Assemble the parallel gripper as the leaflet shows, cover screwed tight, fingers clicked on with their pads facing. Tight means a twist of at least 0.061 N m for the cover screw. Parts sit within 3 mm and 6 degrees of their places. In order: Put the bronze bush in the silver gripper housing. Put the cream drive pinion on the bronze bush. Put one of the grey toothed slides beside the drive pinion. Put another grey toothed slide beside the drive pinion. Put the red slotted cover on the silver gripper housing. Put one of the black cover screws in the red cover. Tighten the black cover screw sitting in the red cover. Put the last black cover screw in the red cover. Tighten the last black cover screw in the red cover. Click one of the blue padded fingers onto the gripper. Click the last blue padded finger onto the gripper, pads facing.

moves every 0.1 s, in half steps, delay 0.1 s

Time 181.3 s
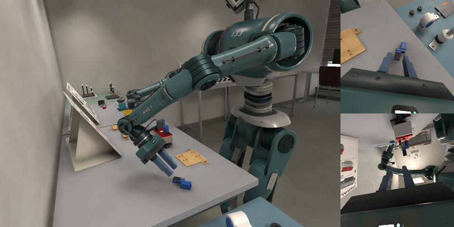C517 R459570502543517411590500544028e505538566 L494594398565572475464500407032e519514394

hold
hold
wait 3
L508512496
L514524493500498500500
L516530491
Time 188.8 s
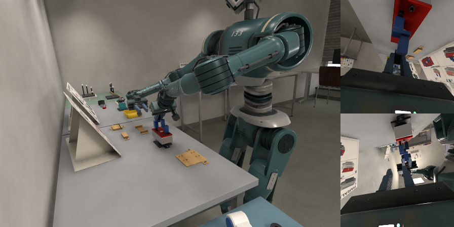C517 R459570501543517411590500544028e505538566 L477574484468570564410500456017e525516382

L500518500
L500514500
L502514500
L502514500500500500500
L500518500
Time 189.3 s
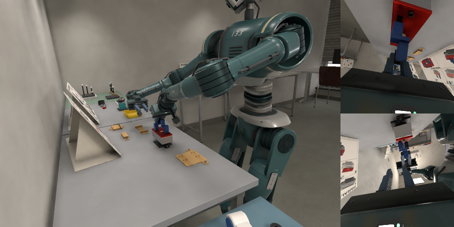C517 R459570501543517411590500544028e505537566 L477577484468569565410499456017e525518383

L500522500
Le496502506
L500522500
hold
hold
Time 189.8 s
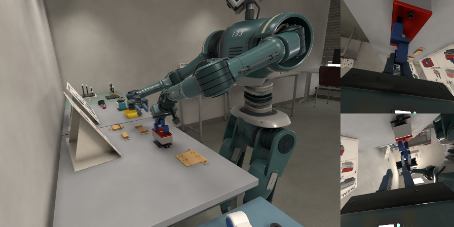C517 R459570501543517412590500544028e505538566 L477577484467569565410499456017e525518383

L500514498
L500506498
L500498500
L500492500
hold
L500492500
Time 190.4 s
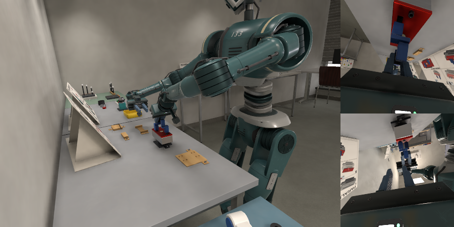C517 R459570501543517412590500544028e505538566 L477577484468570565410500456017e525517383

hold
hold
L500496500500500502511
L500498500
hold
L500506498
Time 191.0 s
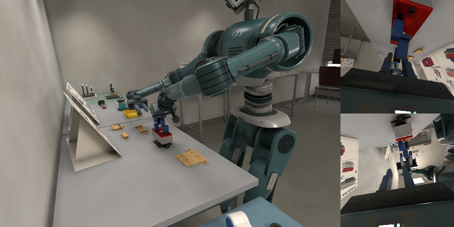C517 R459570501543517411590500544028e505538566 L477576484468569565410500456028e525517382

hold
hold
L502502500
hold
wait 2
L500480500
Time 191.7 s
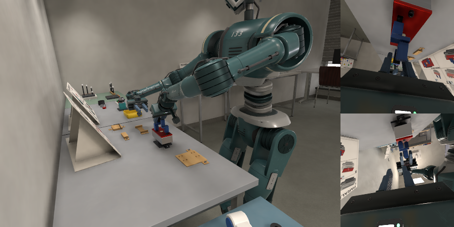C517 R459570501543517411590500544028e505538566 L477577484468569565410500456028e525517383

L500458498
L501442488
L505444470
L513464433e529462443
L520488399
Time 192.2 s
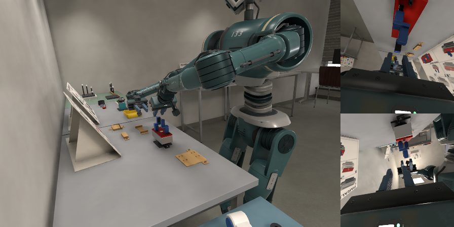C517 R459570501543517411590500544028e505538566 L478565479468569565410500456028e528509375

L525504379500500498500
L525506379
L523506393
L520508411
L511516441
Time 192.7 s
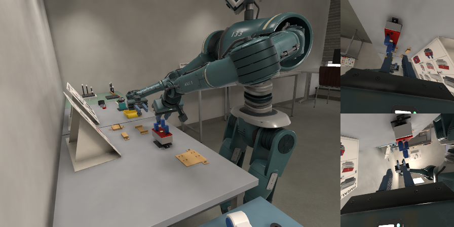C517 R459570501543517411590500544028e505538566 L484565450468569564410500456028e547507355

L507520468
L501514488
hold
hold
hold
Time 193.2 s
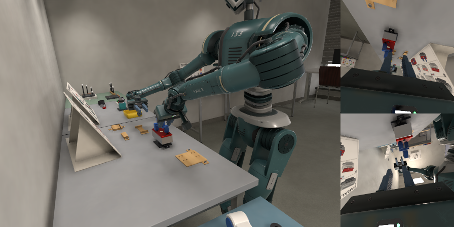C517 R459570501543517411590500544028e505538566 L485568443468570564410500456028e550508354

hold
hold
hold
hold
hold
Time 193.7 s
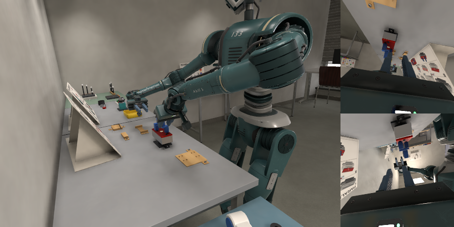C517 R459570501543517411590500544028e505538566 L485568443468570564410500456028e550508354

hold
hold
hold
hold
hold
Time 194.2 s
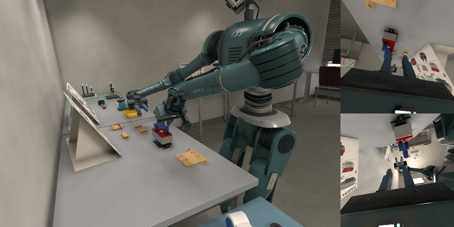C517 R459570501543517411590500544028e505538566 L485568443468570564410500456028e550508354

done
